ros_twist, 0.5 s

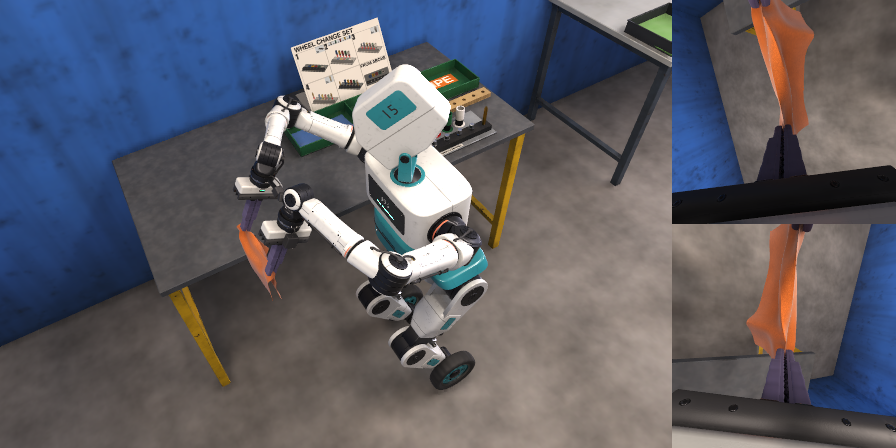R 542 -154 1080, 47 -1 -88, 88 -1 47, 2. L 541 35 1078, 47 0 -88, -88 1 -47, 2. Base. Camera 696 933 2264, -25 -61 -76, -88 46 -8

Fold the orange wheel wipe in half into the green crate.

right_twist: {linear: {x: 0.000, y: 0.000, z: 0.000}, angular: {x: 0.00, y: 0.00, z: 0.00}}
right_gripper: {position: 0.000}
left_twist: {linear: {x: 0.000, y: 0.000, z: 0.000}, angular: {x: 0.00, y: 0.00, z: 0.00}}
left_gripper: {position: 0.000}
cmd_vel: {linear: {x: -0.313, y: 0.000}, angular: {z: -0.003}}
